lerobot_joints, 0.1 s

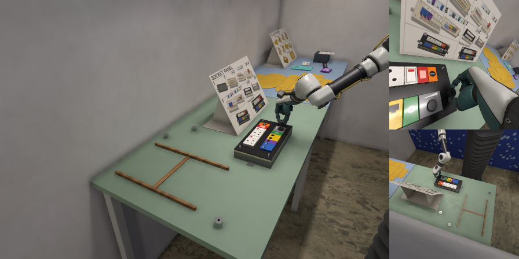R joints -34 60 90 15 -55 102, 248 -642 68, 0 0 -100, 25 -97 0, 9, tips 11 30 124, 20 63 126, 7 45 70, -10 41 63, -21 40 57. Torso joints 454. Base. Camera 667 354 599, -2 -87 -48, -100 5 -4
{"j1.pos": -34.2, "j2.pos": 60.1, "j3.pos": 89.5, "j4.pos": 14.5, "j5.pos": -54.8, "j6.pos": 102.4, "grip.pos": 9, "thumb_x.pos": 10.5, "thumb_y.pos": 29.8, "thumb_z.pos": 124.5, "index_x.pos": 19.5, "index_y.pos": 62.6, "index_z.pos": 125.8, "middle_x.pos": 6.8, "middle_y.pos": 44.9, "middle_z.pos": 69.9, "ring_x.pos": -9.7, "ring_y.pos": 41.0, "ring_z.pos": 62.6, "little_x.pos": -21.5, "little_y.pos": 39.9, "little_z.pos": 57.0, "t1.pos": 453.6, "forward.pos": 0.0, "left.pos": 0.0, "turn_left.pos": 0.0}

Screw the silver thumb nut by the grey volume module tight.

{"j1.pos": -34.1, "j2.pos": 60.1, "j3.pos": 89.6, "j4.pos": 14.6, "j5.pos": -54.9, "j6.pos": 102.4, "grip.pos": 0, "thumb_x.pos": 18.5, "thumb_y.pos": 42.2, "thumb_z.pos": 120.7, "index_x.pos": 18.2, "index_y.pos": 49.2, "index_z.pos": 121.0, "middle_x.pos": 6.8, "middle_y.pos": 44.8, "middle_z.pos": 69.0, "ring_x.pos": -9.7, "ring_y.pos": 41.0, "ring_z.pos": 62.1, "little_x.pos": -21.3, "little_y.pos": 39.9, "little_z.pos": 57.1, "t1.pos": 453.6, "forward.pos": 0.0, "left.pos": 0.0, "turn_left.pos": 0.0}
